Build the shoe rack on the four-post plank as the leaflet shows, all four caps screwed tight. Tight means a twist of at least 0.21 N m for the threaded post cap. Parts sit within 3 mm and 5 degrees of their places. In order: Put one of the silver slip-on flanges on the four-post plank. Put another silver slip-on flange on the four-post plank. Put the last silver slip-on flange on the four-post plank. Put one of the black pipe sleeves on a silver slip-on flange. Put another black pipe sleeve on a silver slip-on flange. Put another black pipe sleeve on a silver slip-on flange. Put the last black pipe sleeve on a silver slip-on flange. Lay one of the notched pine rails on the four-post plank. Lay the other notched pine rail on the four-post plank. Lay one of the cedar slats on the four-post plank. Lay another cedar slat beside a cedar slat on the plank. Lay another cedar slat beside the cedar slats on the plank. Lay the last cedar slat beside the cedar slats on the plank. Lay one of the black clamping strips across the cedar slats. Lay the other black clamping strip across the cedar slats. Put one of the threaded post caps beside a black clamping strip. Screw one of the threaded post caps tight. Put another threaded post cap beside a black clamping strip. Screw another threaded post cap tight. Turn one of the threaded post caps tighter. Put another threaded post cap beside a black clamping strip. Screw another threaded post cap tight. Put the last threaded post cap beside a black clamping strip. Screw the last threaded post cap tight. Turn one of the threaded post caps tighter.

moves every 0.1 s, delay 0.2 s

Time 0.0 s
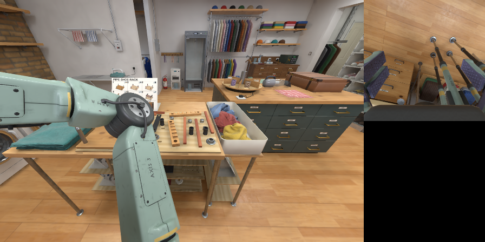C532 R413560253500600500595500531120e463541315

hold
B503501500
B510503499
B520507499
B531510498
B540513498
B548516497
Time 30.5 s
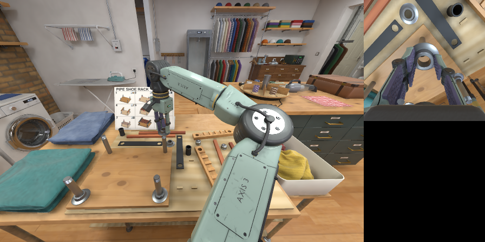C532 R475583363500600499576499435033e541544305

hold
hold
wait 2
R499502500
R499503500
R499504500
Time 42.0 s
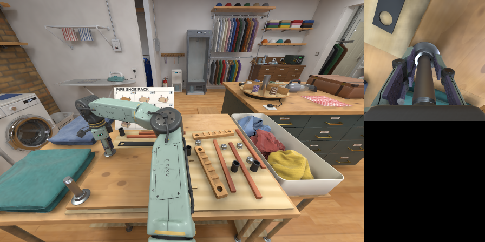C532 R402615362500600500550500413032e486557328

hold
hold
R500494500
R499485499
R499470500
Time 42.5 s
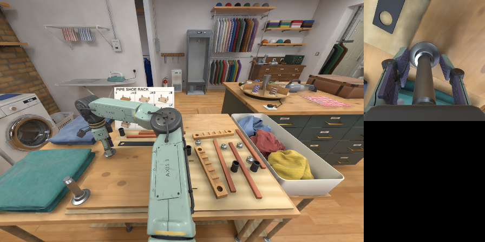C532 R402615362500600500550500413054e486557328

R500455501
R504445501500499500500
R511445500500497500500
R525451501500493499500
R541465502500488499500
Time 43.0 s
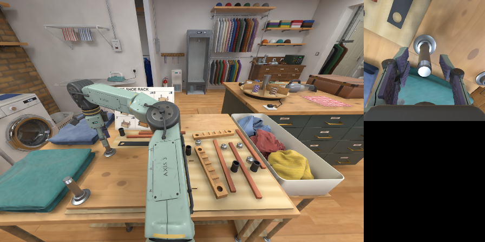C532 R403596362500600500550500414054e484549324

R552480502500485500500
R557492502500484500500e551494493
R560499502499483499500e552498491
R561502502499482499500
R559503502499483500500
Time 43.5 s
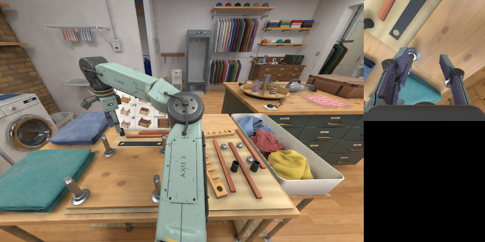C532 R424579363499600501568501427054e501541320

R559503503499483499500
R560503503499482499500
R559503502500483500500
R558504501500483500500
R557504502499483499500
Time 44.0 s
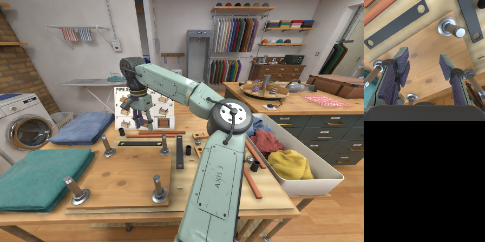C532 R457580364500600501588501453054e528545314

R557506502499483499500
R557508500500483499500
R556517500500484499500e531512478
R547528502499486499500e527507476
R534537503499490499500e521510482
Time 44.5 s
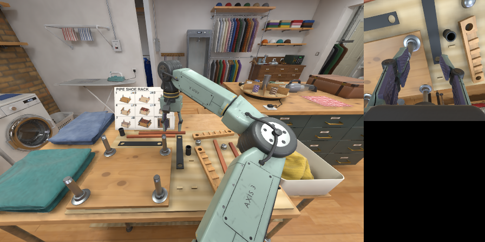C532 R489583365499600501599501484054e549553304

R519539502500495500500e515517491
R508533501500498500500e509515496
R503524500e505511499
R500513500
R499505500
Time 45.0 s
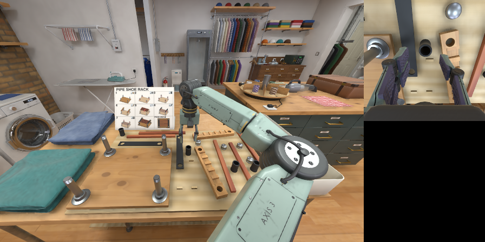C532 R505601365500600500600500500054e559560296

R500501500
hold
hold
R500509499
R500519498
R500524498
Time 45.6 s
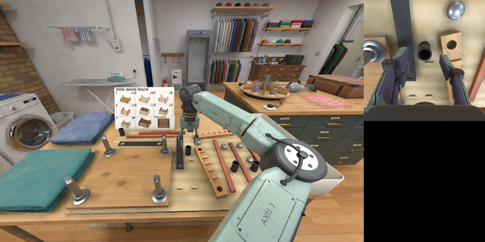C532 R505604366500600500600500500054e560562296

R500522499
R500517499
R500511500
R500506500
hold
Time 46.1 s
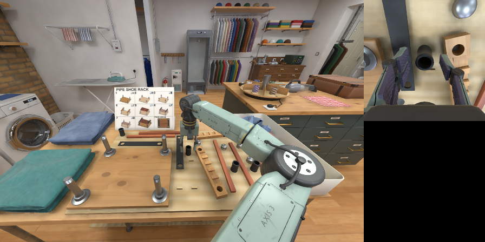C532 R505615365500600500600500500054e561567296

hold
R500500500500500500460
R500500500500500500460
R500500500500500500460
R500500500500500500460
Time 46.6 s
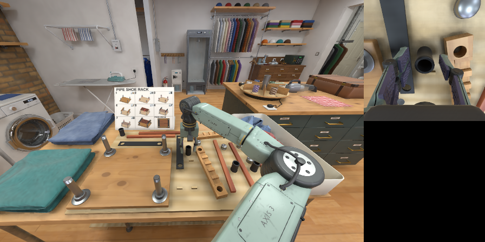C532 R505616365500600500600500500050e562568296

R500500500500500500462
hold
hold
hold
R500498500
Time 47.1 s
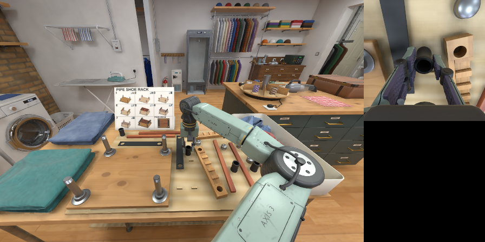C532 R505616365500600500600500500029e562568296

R500488500
R500476500
R498460500
R497451500
R494457500
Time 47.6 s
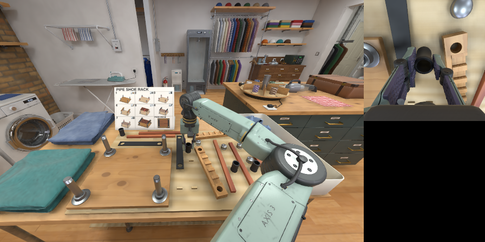C532 R505609365500600500600500500029e561566296

R492470500
R494485500
hold
hold
hold
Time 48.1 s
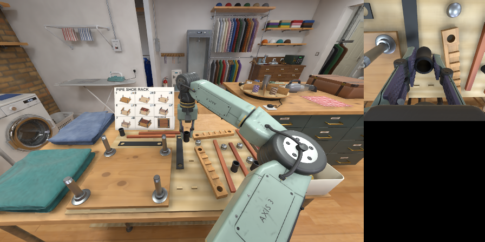C532 R502592365500600500600500500029e557556297

R495493499
R489485499
R477480498
R465478498
R459477498
R458477499
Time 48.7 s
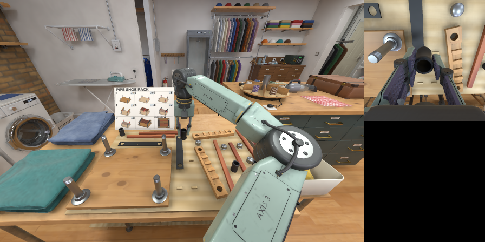C532 R497587364500600500600500500029e553553299

R464485499
R471495500
R482505500
R493509500
R499507500
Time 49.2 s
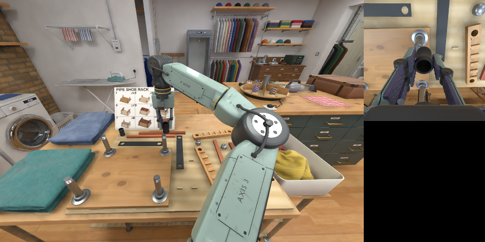C532 R477578364500600500600500500029e540547307

hold
hold
hold
R500503500
R500505500
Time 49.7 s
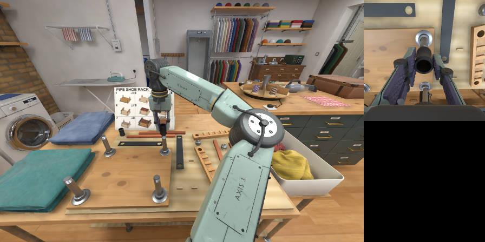C532 R475581364500600500600500500029e540548308

R500505500
R500503500
R500503500
R500505500
R500509500e502501499
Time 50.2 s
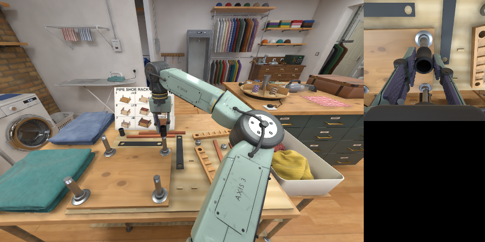C532 R475583364500600500600500500029e541549308

R499514500
R499522500
R500531501
R500535501
R500534500
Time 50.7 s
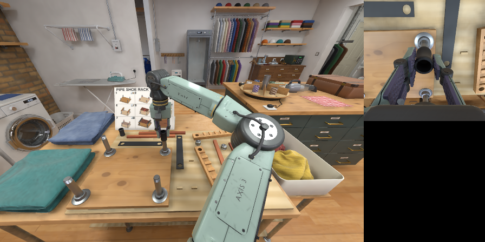C532 R475592364500600500600500500029e542551308

R500528500
R499519500
R499509500
R500503500
hold
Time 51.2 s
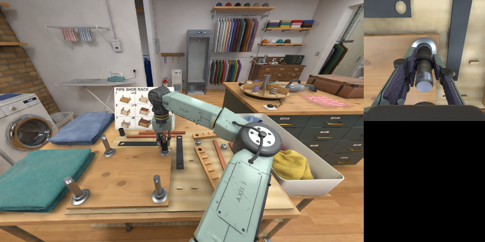C532 R474606364500600500600500499029e545559309

hold
R500502500500500500525
hold
hold
hold
hold
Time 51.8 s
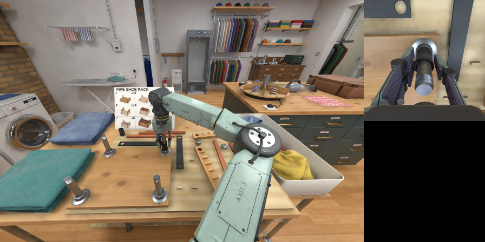C532 R475607364500600500600500500039e545559309

hold
R500494500
R500484499
R500471500
R499457501
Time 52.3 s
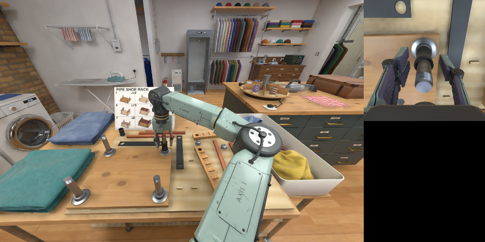C532 R475605364500600500600500499054e545559309

R504449500
R512446498500501500500
R526459493500503500500e506480484
R543479488500505499500e522490474
R554497486499506499500e533502469
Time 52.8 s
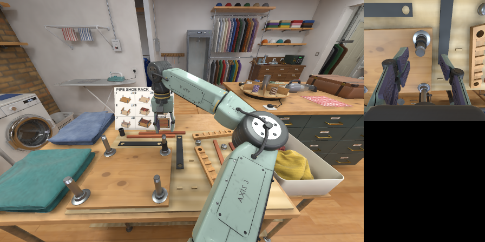C532 R478580363499600500600501499054e542549307

R557511485499507500500e537510467
R555518484500507500500
R554521484500507500500
R553521484499507500500
R554520484499506499500e525514464
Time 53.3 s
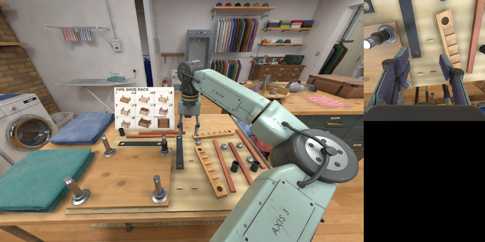C532 R507583355500600500599500487054e559550290

R552519484500506499500e519500458
R553519482500507500500e517500456
R553519482500507500500e516508461
R553520485500506500500
R548518487500505499500
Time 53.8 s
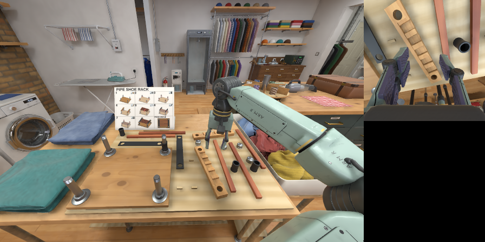C532 R536593346500600500597501474054e572555269

R541517488499505499500
R528515492499504499500
R515514495500502500500
R506510497
hold
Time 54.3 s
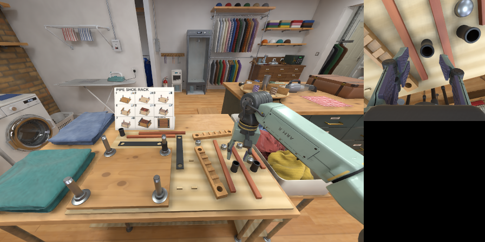C532 R557603340500600500594500466054e578563255

hold
R500500501
hold
R500505501
R499513501
R499520502
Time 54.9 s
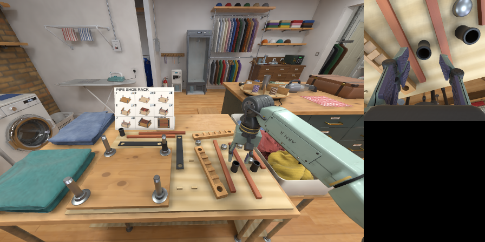C532 R558605339500600500594500466054e578565253

R500522501
R500519500
R500513500
R500507500
R500503500
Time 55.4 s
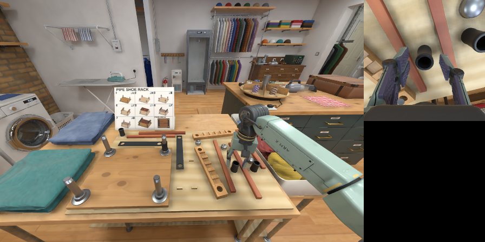C532 R558615340500600500594500466054e579569253

R500501500500500499500
R500500500
hold
R500500500500500500460
R500500500500500500460
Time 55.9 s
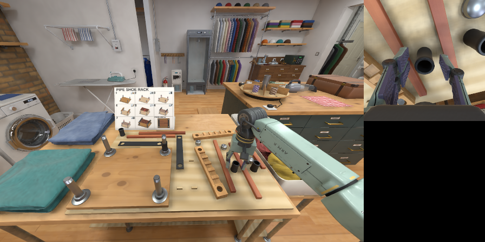C532 R558617340501600500594500466054e579570253

R500500500500500500460
R500500500500500500460
R500500500500500500460
R500500500500500500467
hold
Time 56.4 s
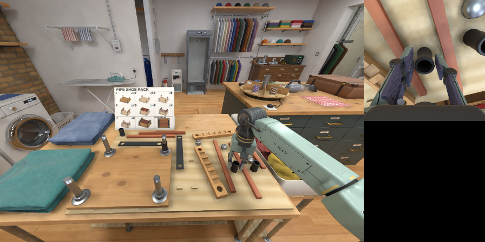C532 R558617340501600500594499466034e579570253

hold
hold
hold
R499494500
R497484499
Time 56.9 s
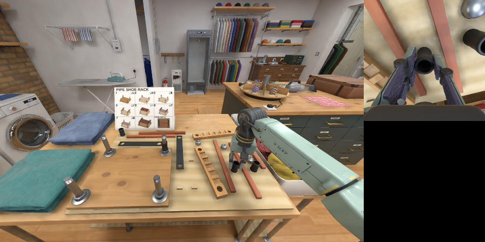C532 R558617340501600500594499466029e579570253

R487474495
R471469489
R458470484
R449473481e494479501
R447478481e493479503
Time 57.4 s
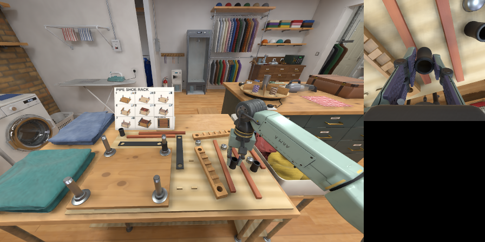C532 R551607337501600500594499466028e578565253

R447479482e492479507
R455482484
R467487487
R480493492
R491497496
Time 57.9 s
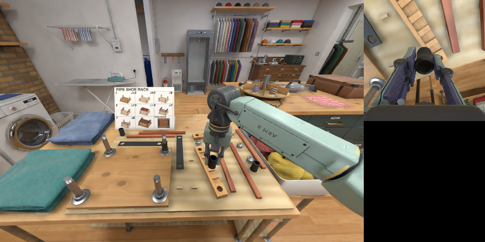C532 R525594328502600501594499466028e575554255

hold
hold
hold
R492496497
R482492493
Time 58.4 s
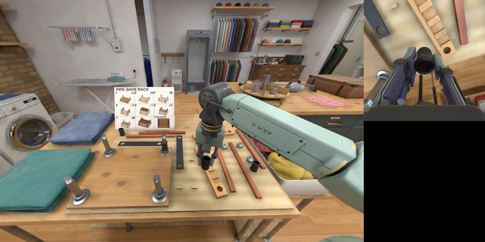C532 R519592325501600500594499466028e574552256

R469486488
R458481484e492492521
R452479482e490496532
R450480483e487499540
R449480482499500501500e483499545
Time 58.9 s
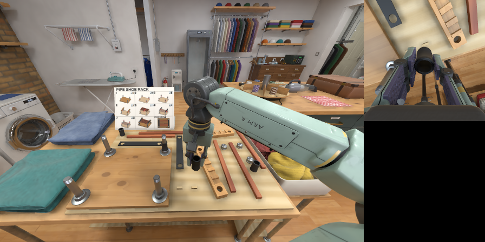C532 R507587321501600501594499466028e571548261

R451482481e480496542
R460491484e480495533
R467499488
R480506494
R492510497
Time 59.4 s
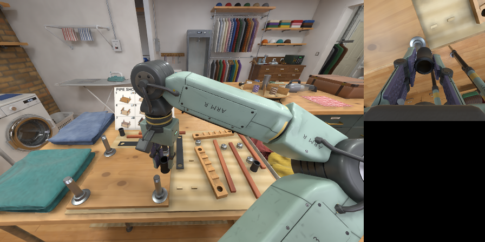C532 R481578311501600500594499466028e561545282

R498508499
hold
hold
hold
R500502500
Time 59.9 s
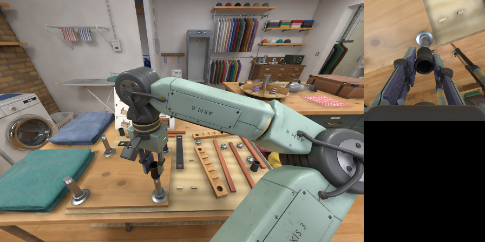C532 R476581309500600500594500466028e559545285

R500504499
R500505499
R501504500
R500504500
R500504500
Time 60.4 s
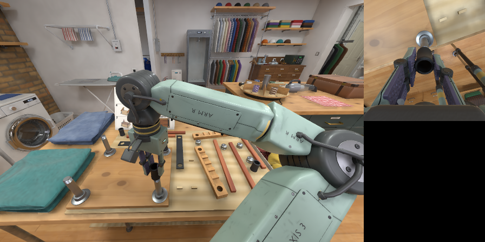C532 R476583309500600500594500466028e559545285

R500508500
R500514501
R500523501
R501531500
R501535500e506512500
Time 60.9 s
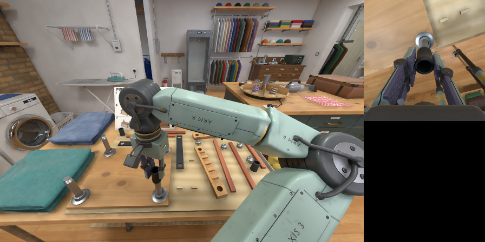C532 R476588309500600500594500466028e560547286

R500533500
R500526500
R500516500
R500508500
R500503500
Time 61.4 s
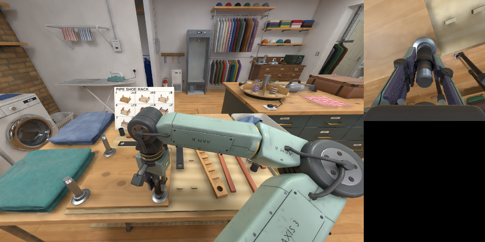C532 R476605309500600500594500466028e563554287

R500501500
hold
hold
R500500500500500500526
hold
hold
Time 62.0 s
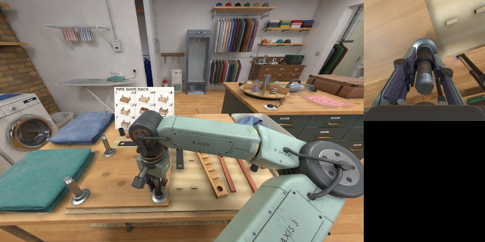C532 R476606309500600500594500466028e563555287

hold
hold
hold
hold
hold
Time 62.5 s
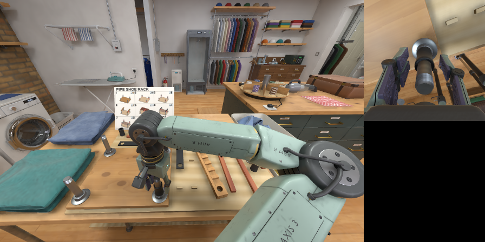C532 R476606309500600500594500466055e563555287

R500495500
R500485500
R500471499
R500458500
R504449501e494479493
R510447502500501500500e497480488
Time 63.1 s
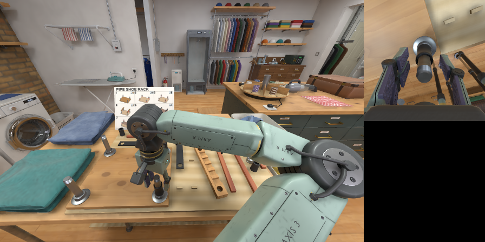C532 R476599309500600500594500466055e562553287

R523455505
R540471511500502500500
R552490517499503499500e521511469
R555506519499503499500e520504457
R556513518500503499500e519504455
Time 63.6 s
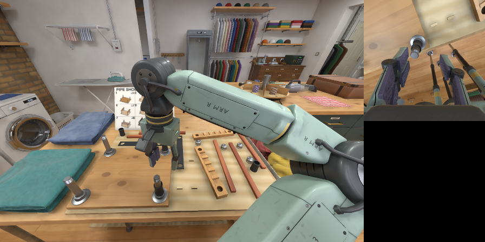C532 R486576311499600501593501464055e564548280

R553516515e514502458
R554518515501502499500e512507464
R555518515500503499500e509508469
R555517516500503500500e506505473
R555517517501503499500e506508480
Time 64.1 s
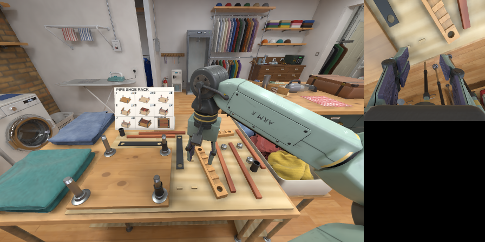C532 R515582320500600500592500460055e573552258

R554517517501503499500e503503484
R552517517500503499500e500498488
R553516517501503499500e502504493
R555517516501503499500e504512498
R554517516e504513502
